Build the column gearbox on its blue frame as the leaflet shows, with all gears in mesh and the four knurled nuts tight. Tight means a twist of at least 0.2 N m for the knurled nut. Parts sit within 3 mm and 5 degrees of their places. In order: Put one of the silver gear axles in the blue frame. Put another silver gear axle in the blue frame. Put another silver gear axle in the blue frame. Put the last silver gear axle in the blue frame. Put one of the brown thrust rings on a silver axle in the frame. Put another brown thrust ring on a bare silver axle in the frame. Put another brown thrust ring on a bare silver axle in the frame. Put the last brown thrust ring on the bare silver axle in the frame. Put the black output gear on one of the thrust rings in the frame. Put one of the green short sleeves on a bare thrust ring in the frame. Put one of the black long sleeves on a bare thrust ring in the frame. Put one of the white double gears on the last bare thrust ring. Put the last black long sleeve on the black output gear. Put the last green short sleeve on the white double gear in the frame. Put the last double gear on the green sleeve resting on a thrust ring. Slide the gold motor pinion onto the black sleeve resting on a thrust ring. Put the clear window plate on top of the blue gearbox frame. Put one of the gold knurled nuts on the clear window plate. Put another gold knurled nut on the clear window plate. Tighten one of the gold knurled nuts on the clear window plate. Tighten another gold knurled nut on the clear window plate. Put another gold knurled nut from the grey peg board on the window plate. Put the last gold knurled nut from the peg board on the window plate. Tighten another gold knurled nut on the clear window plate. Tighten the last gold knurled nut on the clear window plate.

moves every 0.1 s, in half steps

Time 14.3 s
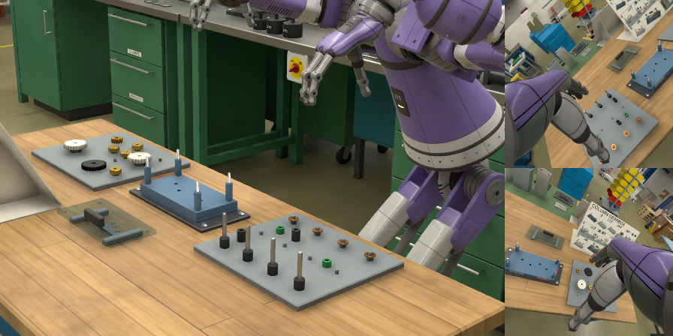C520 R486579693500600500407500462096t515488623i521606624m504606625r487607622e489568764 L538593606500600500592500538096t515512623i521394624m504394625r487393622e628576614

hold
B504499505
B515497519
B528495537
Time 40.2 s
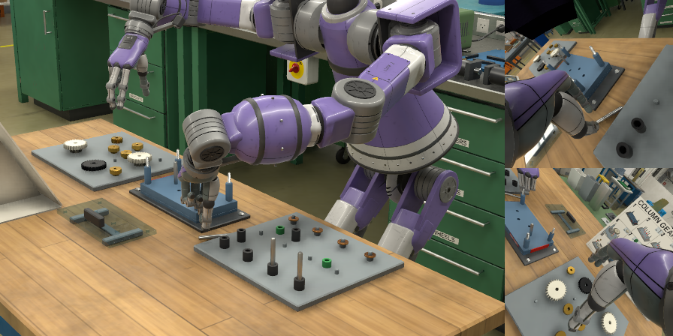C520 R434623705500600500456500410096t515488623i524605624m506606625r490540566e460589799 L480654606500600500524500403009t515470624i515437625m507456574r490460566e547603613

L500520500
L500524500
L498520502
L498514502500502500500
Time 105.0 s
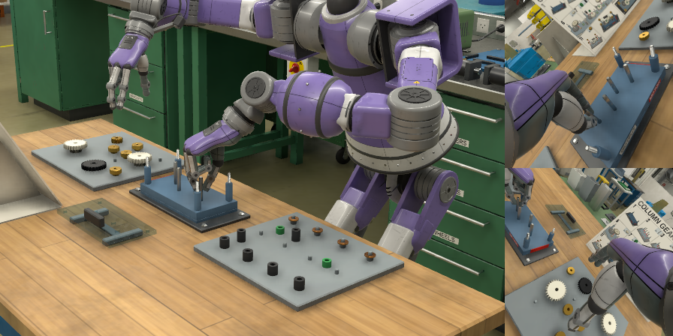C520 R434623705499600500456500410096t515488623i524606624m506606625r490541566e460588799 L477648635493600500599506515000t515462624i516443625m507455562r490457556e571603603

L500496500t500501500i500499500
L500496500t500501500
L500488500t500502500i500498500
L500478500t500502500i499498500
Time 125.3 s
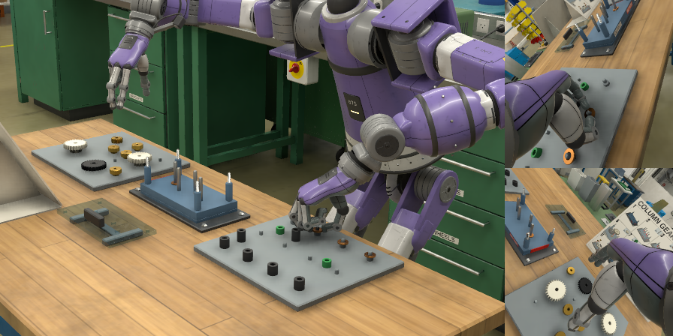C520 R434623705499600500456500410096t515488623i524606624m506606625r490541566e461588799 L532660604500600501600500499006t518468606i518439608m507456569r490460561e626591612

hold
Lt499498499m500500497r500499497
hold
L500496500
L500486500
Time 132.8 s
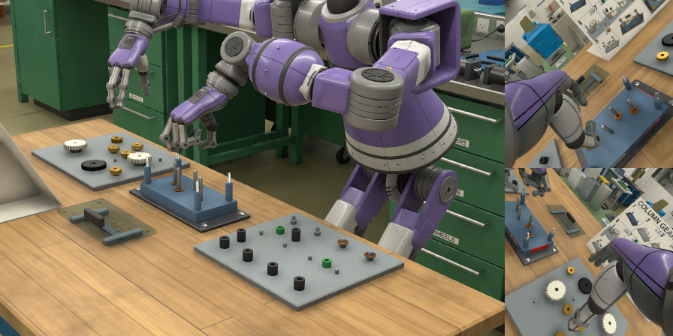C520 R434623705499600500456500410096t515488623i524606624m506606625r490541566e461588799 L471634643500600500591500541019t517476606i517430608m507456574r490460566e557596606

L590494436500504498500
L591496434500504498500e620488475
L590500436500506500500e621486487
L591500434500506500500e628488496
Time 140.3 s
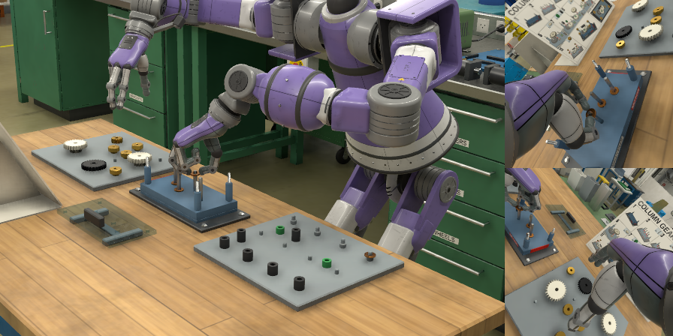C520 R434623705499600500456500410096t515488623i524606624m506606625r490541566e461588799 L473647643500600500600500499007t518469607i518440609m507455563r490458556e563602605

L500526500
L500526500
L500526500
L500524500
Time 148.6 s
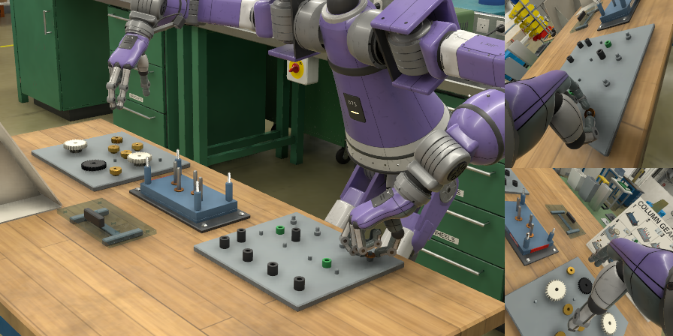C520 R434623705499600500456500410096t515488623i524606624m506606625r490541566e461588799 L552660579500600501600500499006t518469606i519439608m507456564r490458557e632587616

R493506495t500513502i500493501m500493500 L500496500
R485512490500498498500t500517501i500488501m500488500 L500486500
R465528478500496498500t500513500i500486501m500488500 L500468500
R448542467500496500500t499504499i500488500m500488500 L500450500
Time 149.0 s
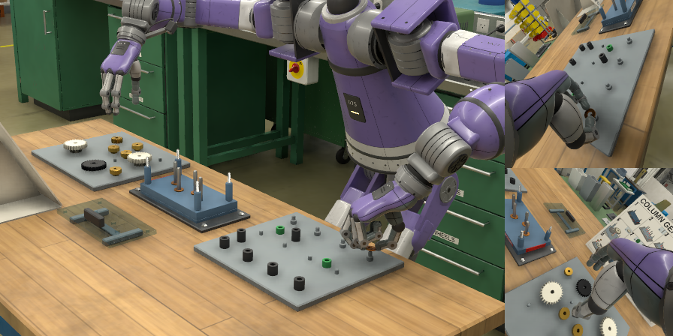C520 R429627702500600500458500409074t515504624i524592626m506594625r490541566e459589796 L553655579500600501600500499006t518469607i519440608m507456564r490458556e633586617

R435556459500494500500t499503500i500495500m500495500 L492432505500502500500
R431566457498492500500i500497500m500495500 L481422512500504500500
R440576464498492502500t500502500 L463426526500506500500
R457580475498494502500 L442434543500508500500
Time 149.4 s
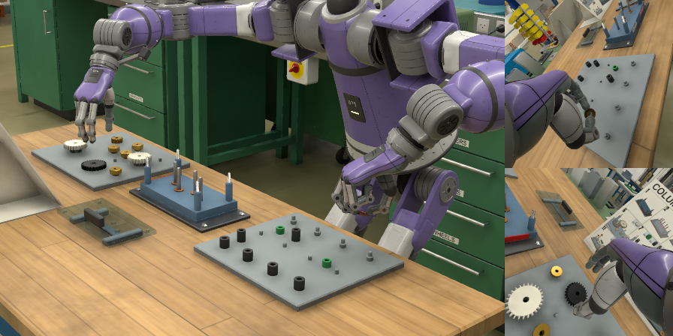C520 R416642694501600499463500407067t515506624i524588626m506588625r490541566e453595786 L547639583500600500600500496006t518469607i519440608m507456564r490458556e634585618

R476570485 L424450557500510500500
R489546495500498502500 L416472562500512500500
R498524500e500500500 L412486564502514500500
L409494566502516500500
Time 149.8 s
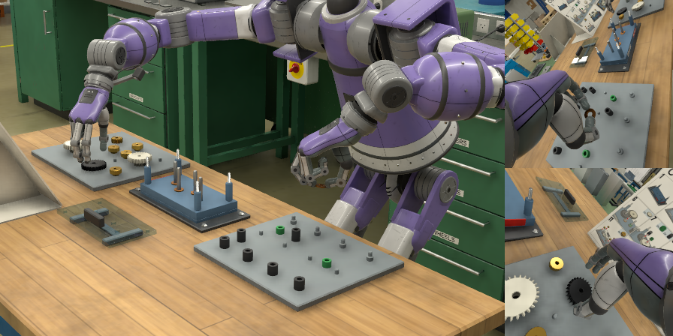C520 R414651692500600500465500406067t515506624i524588626m506588625r490541566e452598783 L531634595501600500599500488006t518469607i519440608m507456564r490458556e624589611

R500500500 L407498569500518502500e426524464
L407500567500520502500e418520467
L407500567500520500500e410520470
L409502566500520500500
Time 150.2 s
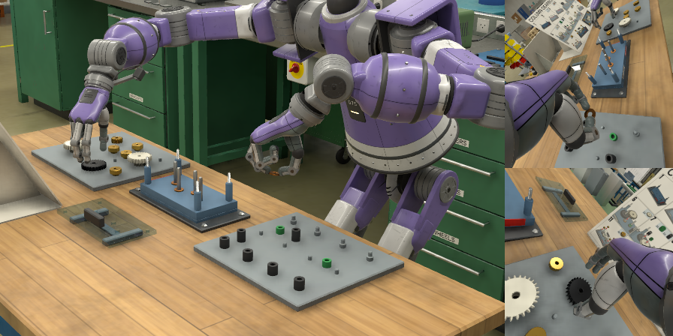C520 R414651692500600499465499406067t515506624i524588626m506588625r490541566e452598783 L509634611501600501596500472006t518469607i519440608m507456564r490458556e606594604

L409500566500518502500
L409500566500516502500
L409504566498514500500
L409506568498512500500e394510504
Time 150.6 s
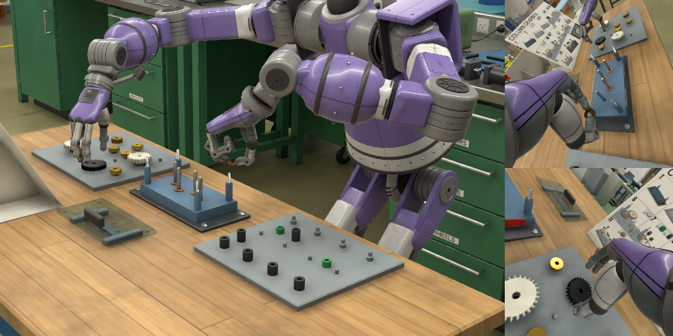C520 R414650692500600499465499406067t515506624i524588626m506588625r490541566e452598783 L491634623501600500593499462006t518469607i519440608m507456564r490458556e584598601

L420512559500510502500e412506508
L433520550500508502500
L457524531
L478522517500502502500
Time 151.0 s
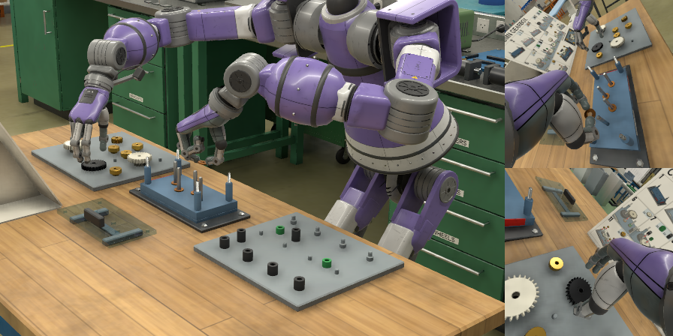C520 R414651692500600499465499406067t515506624i524588626m506588625r490541566e452598783 L476638634501600500590500457006t518469607i519440608m507456564r490458556e568600603

L493516507
hold
hold
hold
L500504498
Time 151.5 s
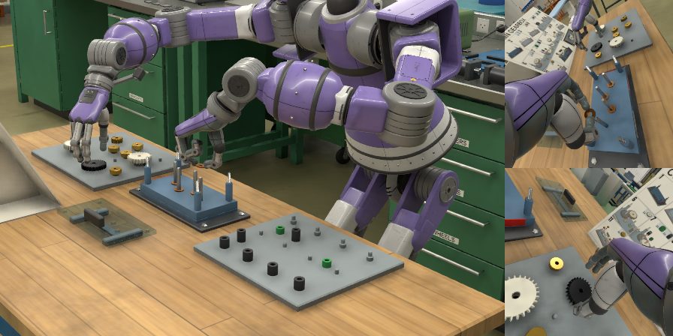C520 R414651692500600499465499406067t515506624i524588626m506588625r490541566e452598783 L476640635500600500590500456006t518469607i519440608m507456564r490458556e567602604

L500508498
L500512500
L500512500t499497497i500504498m500499499r500499500
L500512500
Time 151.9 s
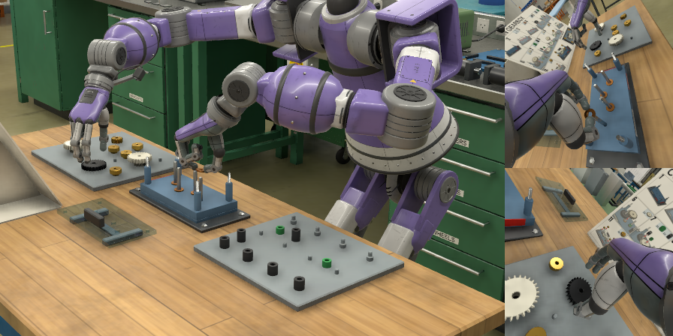C520 R414651692500600499465499406067t515506624i524588626m506588625r490541566e452598783 L476642634500600500590500456006t518469607i518440608m507455563r490457556e568603604

L500510500
L500510500
L500510500
L500512500
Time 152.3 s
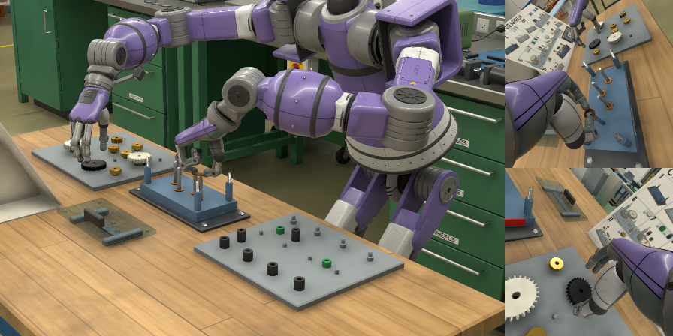C520 R414651692500600499465499406067t515506624i524588626m506588625r490541566e452598783 L476644635500600500590500456007t518468607i518439608m507455563r490457556e568604604

L500512500
L500512500
L500510500
L500510500
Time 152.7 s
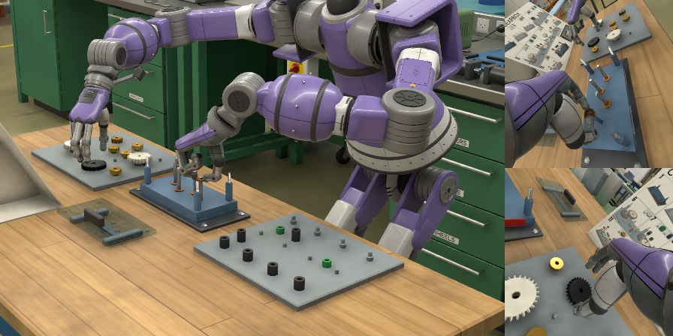C520 R414651692500600499465499406067t515506624i524588626m506588625r490541566e452598783 L476647635500600500590500456007t518468607i518439608m507455563r490457556e568605604

L500510500
L500510500
L500510500
L500512500
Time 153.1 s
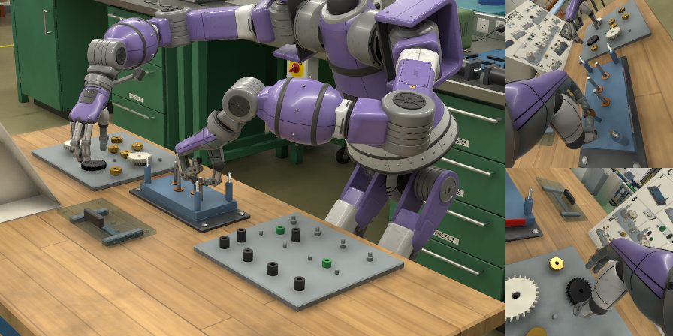C520 R414651692500600499465499406067t515506624i524588626m506588625r490541566e452598783 L476649634500600500590500456007t518468607i518439608m507455563r490457556e568606605

L500512500
L500512500
L500510500
L500510500
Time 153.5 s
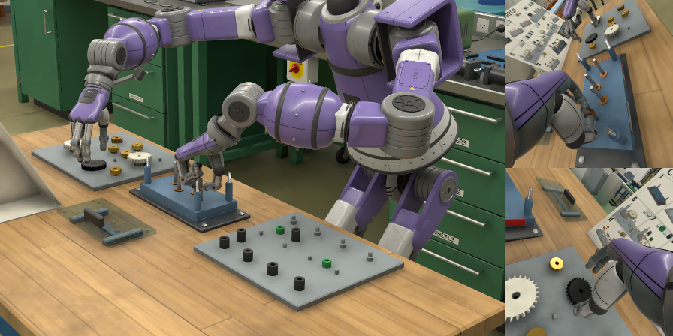C520 R414651692500600499465499406067t515506624i524588626m506588625r490541566e452598783 L476651634500600500590500456007t518468607i518439608m507455563r490457556e568607605

L500510500
L500510500
L500510500
L500512500
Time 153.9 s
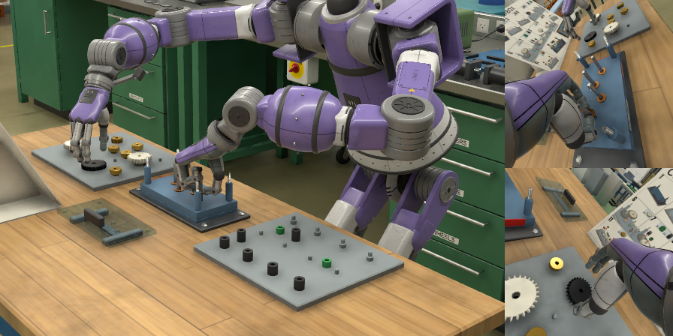C520 R414651692500600499465499406067t515506624i524588626m506588625r490541566e452598783 L476653634500600500590500456007t518468607i518439608m507455563r490457556e568608605

L500512500
L500510500
L500510500
L500510500
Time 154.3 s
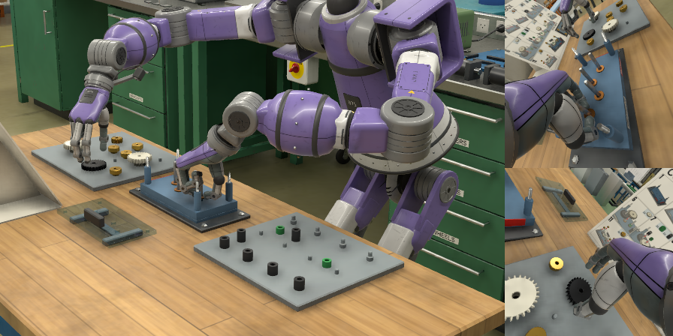C520 R414651692500600499465499406067t515506624i524588626m506588625r490541566e452598783 L476656635500600500590500456007t518468607i518439608m507455563r490457556e569609605

L500510500
L500508500
hold
hold
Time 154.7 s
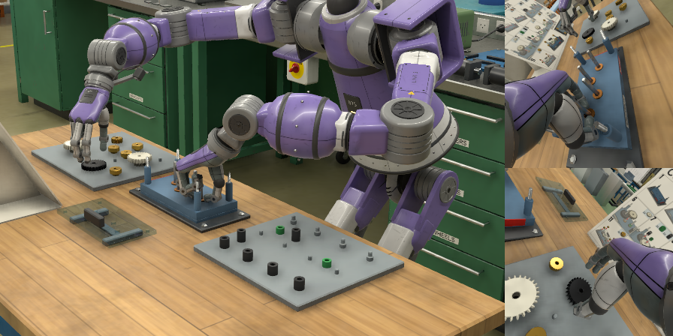C520 R414651692500600499465499406067t515506624i524588626m506588625r490541566e452598783 L476657634500600500590500456007t518468606i518439608m507455563r490457556e569610606

L500500500t500498499
L500498500t500499499i500502499
Lt500501500i500499500
L500496500
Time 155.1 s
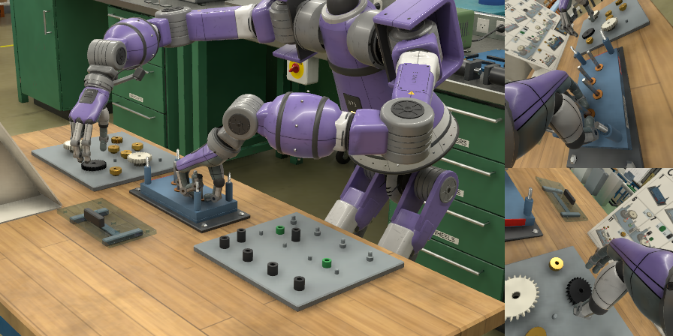C520 R414651692500600499465499406067t515506624i524588626m506588625r490541566e452598783 L476657635500600500590500456007t517469606i518439608m507455563r490457556e569610606

L500486500t500502500i500498500
L500472500t500504500i499495500m500501502r500501502e496482496
L500454500t500505501i499494500m500501506r500501505e495472494
L500440500t499504500m500502507r500501505
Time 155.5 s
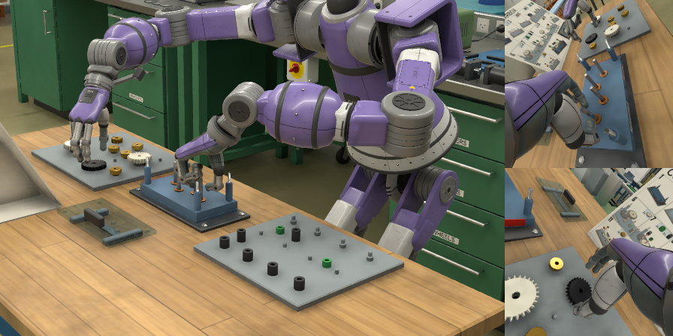C520 R414650692500600499465499406067t515506624i524588626m506588625r490541566e452598783 L476650635500600500590500456014t517473607i517434608m507456566r490458559e568606605

L500432500t500502500m500501507r500501505
L500432500m499500506r500501505
L500446498r500501504
L500462500r500501503
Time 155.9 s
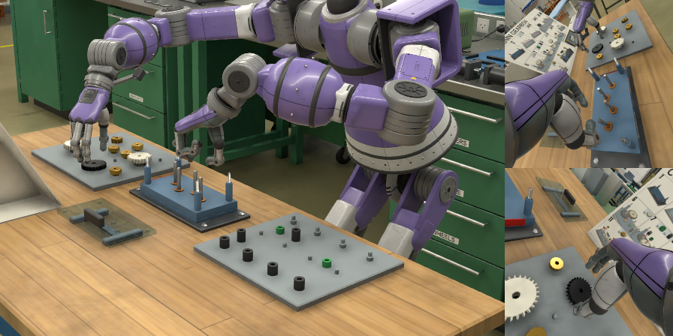C520 R414651692500600499465499406067t515506624i524588626m506588625r490541566e452598783 L476638634500600500590500456015t517474607i517432608m506457573r490459564e567601604

L500482500m500500501
hold
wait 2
Lt500501501i500499502m500500501
Lt501506509i499491511m500499512
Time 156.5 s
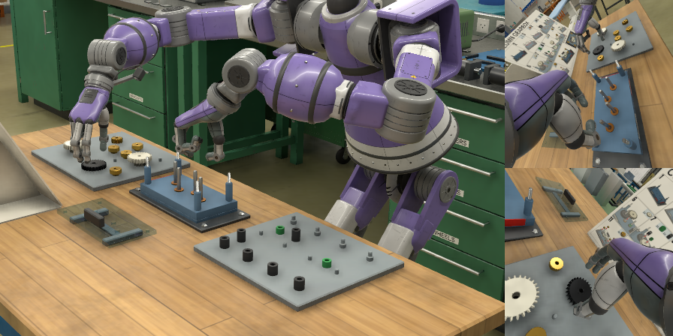C520 R414651692500600499465499406067t515506624i524588626m506588625r490541566e452598783 L476635634500600500590500456016t517474607i517432608m506457574r490460566e567600604

Lt500519517i501478517m499487534
Lt499530516i505468514m499458548
Lt498531508i504475506m500445539
Li506485499m501451518
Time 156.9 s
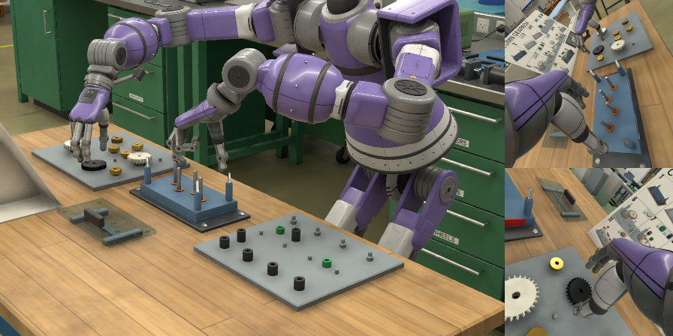C520 R414651692500600499465499406067t515506624i524588626m506588625r490541566e452598783 L476635634500600500590500456087t516507625i520398625m505413626r490460566e567600604

Lt498509498m501472502
Lt499503499m501488499
hold
hold
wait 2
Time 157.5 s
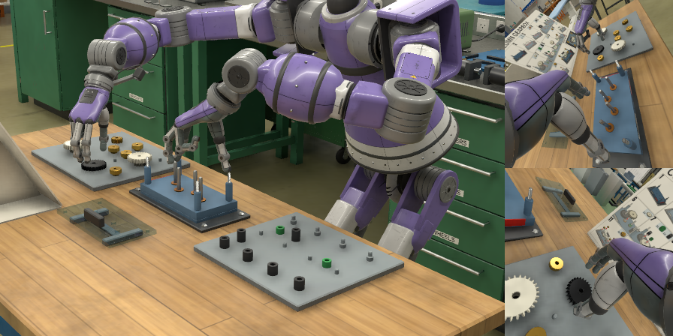C520 R414651692500600499465499406067t515506624i524588626m506588625r490541566e452598783 L476635634500600500590500456096t515512623i523398626m506394625r490460566e567600604

R500506500 L508494495500496500500t500492501i500501500m500504500
R498514502498500500500 L519488488500492500500t500486501i500507500m500510500
R498524502 L541488471500486500500t500485501i501509500m500512500
R500528502t500503500i500498500m500497500 L560492459500478500500t500487500m500512500
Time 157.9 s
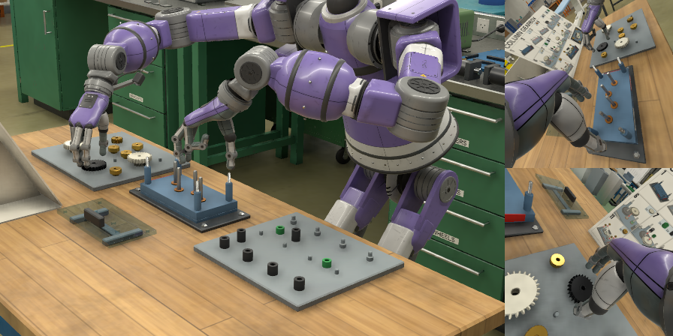C520 R413654693500600498465498406067t515506624i524588626m506588625r490541566e453599783 L482633630500600500593500464078t515498624i524407626m506404625r490460566e572599603

R502526500t500506500i500496500m500495500 L577494447500472500500t500487500i500507499m500512500e591486490
R500516500i500496500m500495500 L584498440500468502500t500486500i500509499m500512500e604484497
R500508500t500505500i500496500m500495500 L588504438500464502500t500486500i500510500m500512500e611484504
Rt500504500i500496500m500495500 L584512442500464500500t500489500i500511500m500512500e602486511
